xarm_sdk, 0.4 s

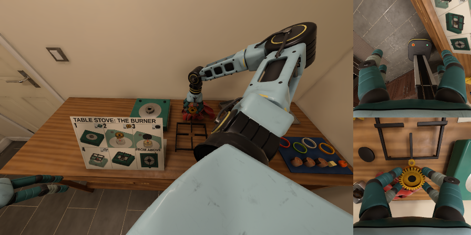R 326 -508 161, -1 0 -100, 83 55 -1, 36, tips 19 -26 130, 19 26 130, -19 29 131, -19 -29 131. L 386 142 318, 0 0 -100, 0 -100 0, 112, tips 19 66 131, 19 -66 131, -19 -66 131, -19 66 131. Base. Head -52 50. Camera 101 -63 671, 39 -51 -77, -79 -62 0
right.set_servo_cartesian([325.9, -508.1, 160.6, -179.7, -0.5, 123.7])
right.set_gripper_position(276)
right.move_thumb(18.7, -26.3, 130.1)
right.move_index(18.6, 26.1, 130.2)
right.move_middle(-18.6, 28.8, 130.8)
right.move_ring(-18.6, -29.3, 130.8)
left.set_servo_cartesian([385.8, 142.2, 317.9, -179.9, 0.1, 0.0])
left.set_gripper_position(850)
left.move_thumb(18.6, 66.1, 131.0)
left.move_index(18.6, -66.1, 131.0)
left.move_middle(-18.6, -66.1, 131.0)
left.move_ring(-18.6, 66.2, 131.0)
base.move(0.0, 0.0, 0.0)
head.move(-52.0, 49.9)

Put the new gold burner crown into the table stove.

right.set_servo_cartesian([414.8, -477.8, 166.3, -180.1, -0.1, 127.3])
right.set_gripper_position(164)
right.move_thumb(19.1, -21.4, 129.0)
right.move_index(18.6, 16.8, 128.0)
right.move_middle(-18.6, 17.0, 128.2)
right.move_ring(-18.6, -17.2, 128.1)
left.set_servo_cartesian([385.9, 142.3, 317.7, -180.0, 0.1, 0.0])
